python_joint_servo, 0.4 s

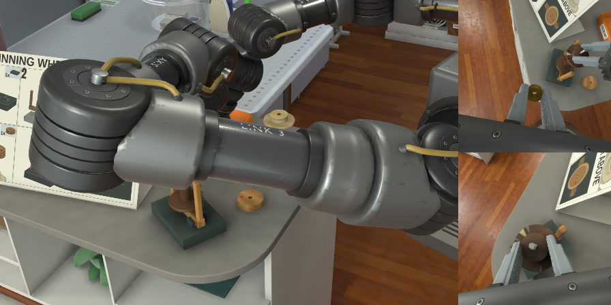R joints 89 -9 -97 65 -52 -8 -73, 615 169 169, 31 45 -84, 82 -57 0, 36. L joints 124 54 -117 136 -67 -15 160, 495 309 280, 52 -8 -85, -15 -99 0, 20. Torso joints 705. Camera -179 813 898, 59 -57 -58, -72 -70 -4
right.servo_j([1.558, -0.149, -1.699, 1.130, -0.904, -0.137, -1.279])
right.gripper.move(0.036)
left.servo_j([2.170, 0.938, -2.035, 2.374, -1.168, -0.259, 2.801])
left.gripper.move(0.020)
torso.move(0.705)

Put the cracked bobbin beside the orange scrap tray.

right.servo_j([1.565, -0.148, -1.694, 1.138, -0.911, -0.137, -1.272])
right.gripper.move(0.000)
left.servo_j([2.171, 0.938, -2.035, 2.375, -1.169, -0.259, 2.802])
left.gripper.move(0.000)
